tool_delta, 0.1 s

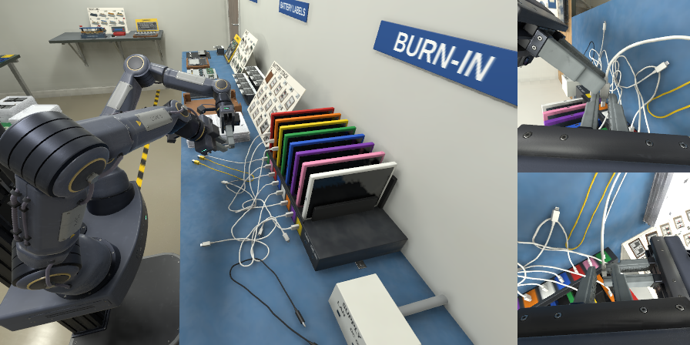R -115 442 676, 47 71 52, -21 -49 85, 21. L -89 451 698, 20 50 -84, -12 86 49, 12. Base. Camera 607, 1 64 77, 100 -1 0

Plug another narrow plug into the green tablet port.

R500499509502500500500 L500500500500500500497
